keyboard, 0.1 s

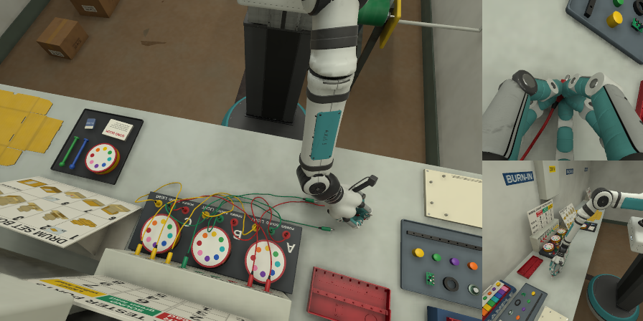R 311 776 142, 66 71 -25, -54 22 -82, 8, tips 0 -12 143, 9 -3 143, 6 8 143, -5 13 145, -12 -8 144. Base. Camera 819, -5 92 39, 100 6 0

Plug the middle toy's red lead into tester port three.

> r3 x8
